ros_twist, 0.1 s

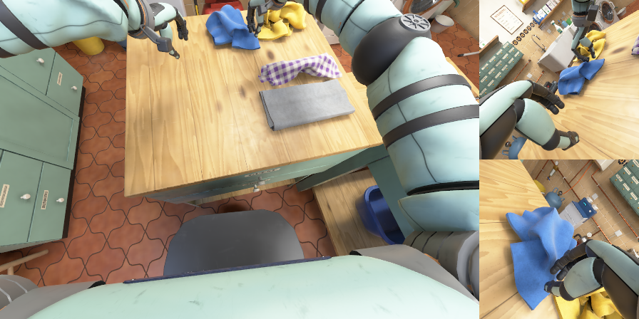R 782 -122 863, 5 3 -100, 89 45 5, 12, tips 13 27 105, 18 52 105, 3 52 105. L 621 96 935, 24 -10 -97, -89 37 -26, 40, tips 12 -13 104, 17 -65 105, 3 -65 105. Base. Head -6 54. Camera 199 -7 1219, 34 -6 -94, -10 -100 3

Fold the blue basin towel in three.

right_twist: {linear: {x: 0.008, y: 0.000, z: -0.047}, angular: {x: 0.00, y: 0.00, z: 0.00}}
right_gripper: {position: 0.033}
right_thumb: {thumb_x: 0.000, thumb_y: 0.000, thumb_z: 0.000}
right_index: {index_x: 0.000, index_y: 0.000, index_z: 0.000}
right_middle: {middle_x: 0.000, middle_y: 0.000, middle_z: 0.000}
left_twist: {linear: {x: 0.000, y: 0.000, z: 0.000}, angular: {x: 0.00, y: 0.00, z: 0.00}}
left_gripper: {position: 0.040}
left_thumb: {thumb_x: 0.000, thumb_y: 0.000, thumb_z: 0.000}
left_index: {index_x: 0.000, index_y: 0.000, index_z: 0.000}
left_middle: {middle_x: 0.000, middle_y: 0.000, middle_z: 0.000}
cmd_vel: {linear: {x: 0.000, y: 0.000}, angular: {z: 0.00}}
head: {pan: 0.00, tilt: 0.00}
